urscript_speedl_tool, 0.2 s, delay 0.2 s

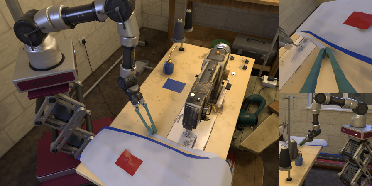R 16 836 603, 42 65 -63, -90 23 -36, 0. Camera 856, -4 70 72, 100 5 0

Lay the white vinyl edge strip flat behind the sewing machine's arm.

speedl(in_tool([-0.060, 0.086, -0.097, 0.00, 0.03, -0.02]), a=5)
rq_move(255)
